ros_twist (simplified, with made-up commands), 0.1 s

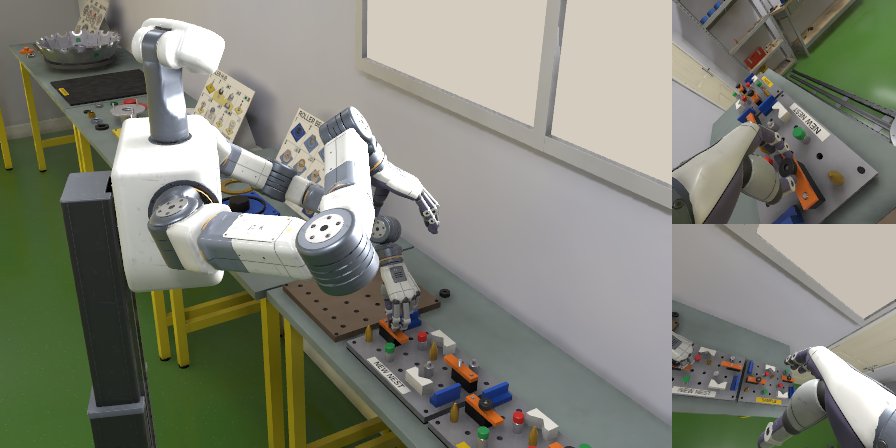R 460 -150 454, 0 0 -100, 100 0 0, 96, tips 15 -12 123, 21 106 124, 4 106 125, -13 107 122, -28 104 102. L 521 111 63, 0 -1 -100, -20 98 -1, 20, tips 15 -29 124, 24 -64 125, 6 -64 125, -10 -43 56, -22 -42 51. Base. Camera 133 -1459 1126, 14 88 -44, 99 -16 -1

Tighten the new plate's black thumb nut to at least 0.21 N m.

right_twist: {linear: {x: 0.000, y: 0.000, z: 0.000}, angular: {x: 0.00, y: 0.00, z: 0.00}}
right_gripper: {position: 0.096}
right_thumb: {thumb_x: 0.000, thumb_y: 0.000, thumb_z: 0.000}
right_index: {index_x: 0.000, index_y: 0.000, index_z: 0.000}
right_middle: {middle_x: 0.000, middle_y: 0.000, middle_z: 0.000}
right_ring: {ring_x: 0.000, ring_y: 0.000, ring_z: 0.000}
right_little: {little_x: 0.000, little_y: 0.000, little_z: 0.000}
left_twist: {linear: {x: 0.000, y: 0.000, z: 0.000}, angular: {x: -0.03, y: 0.00, z: -2.06}}
left_gripper: {position: 0.005}
left_thumb: {thumb_x: 0.000, thumb_y: 0.000, thumb_z: 0.000}
left_index: {index_x: 0.000, index_y: 0.000, index_z: 0.000}
left_middle: {middle_x: 0.000, middle_y: 0.000, middle_z: 0.000}
left_ring: {ring_x: 0.000, ring_y: 0.000, ring_z: 0.000}
left_little: {little_x: 0.000, little_y: 0.000, little_z: 0.000}
cmd_vel: {linear: {x: 0.000, y: 0.000}, angular: {z: 0.00}}
